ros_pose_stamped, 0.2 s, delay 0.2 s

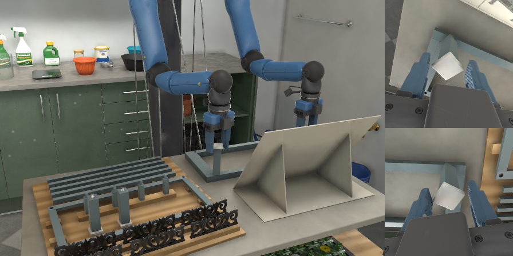R 502 -142 978, 0 0 -100, 5 -100 0, 55. L 566 212 984, 0 2 -100, 5 -100 -2, 55. Base. Camera 1412 -826 1492, -78 50 -37, 53 85 2
right_pose: {position: {x: 0.5022, y: -0.1423, z: 0.9777}, orientation: {x: 1.000, y: 0.026, z: 0.000, w: 0.001}}
right_gripper: {position: 0.0553}
left_pose: {position: {x: 0.5662, y: 0.2121, z: 0.9843}, orientation: {x: -1.000, y: -0.024, z: -0.002, w: 0.008}}
left_gripper: {position: 0.0553}
base: {forward: 0.0000, left: 0.0000, turn_left: 0.000}

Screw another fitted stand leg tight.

right_pose: {position: {x: 0.5018, y: -0.1426, z: 0.9782}, orientation: {x: 0.886, y: 0.464, z: 0.000, w: 0.001}}
left_pose: {position: {x: 0.5656, y: 0.2119, z: 0.9840}, orientation: {x: -0.887, y: -0.462, z: 0.001, w: 0.004}}
